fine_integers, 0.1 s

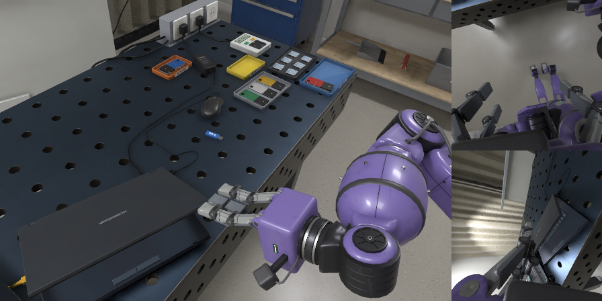R 659 -44 251, 95 -3 -32, -32 1 -95, 0. L 378 172 353, -1 0 -100, 0 -100 0, 128. Camera 475 257 719, 37 -61 -70, -82 -57 7
65937,-4360,25087,-14213,14718,-10592,0,37779,17229,35263,31388,23,-115,12799

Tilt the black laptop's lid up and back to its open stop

66037,-4346,22787,-14195,14730,-10616,0,37780,17229,33063,31389,10,-135,12800
